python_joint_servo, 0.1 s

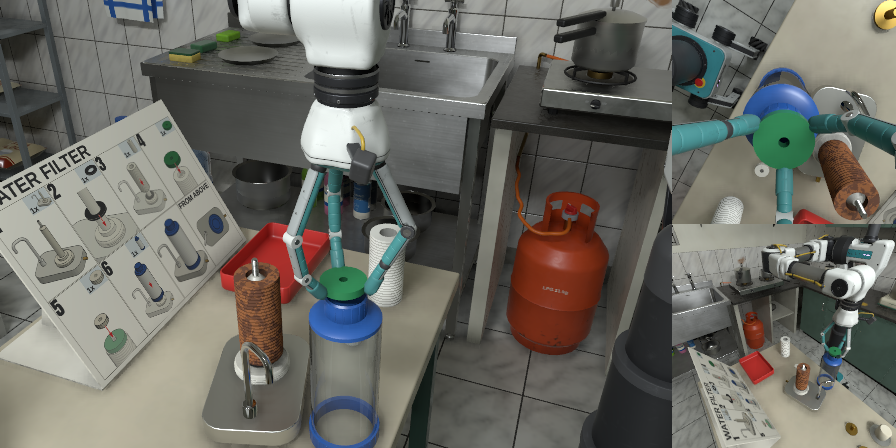R joints 88 5 -91 94 -92 89 -87, 380 152 235, 0 0 -100, 100 -6 0, 45, tips 0 -29 199, 24 15 199, -25 15 199. Torso joints 520. Camera 229 685 618, 25 -83 -49, -96 -29 0
arm.servo_j([1.542, 0.082, -1.596, 1.643, -1.608, 1.548, -1.518])
arm.gripper.move(0.045)
arm.move_thumb(0.000, -0.029, 0.199)
arm.move_index(0.024, 0.015, 0.199)
arm.move_middle(-0.025, 0.015, 0.199)
torso.move(0.520)

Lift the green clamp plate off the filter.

arm.servo_j([1.539, 0.085, -1.597, 1.648, -1.608, 1.546, -1.515])
arm.gripper.move(0.031)
arm.move_thumb(0.000, -0.020, 0.197)
arm.move_index(0.009, 0.008, 0.195)
arm.move_middle(-0.011, 0.008, 0.195)
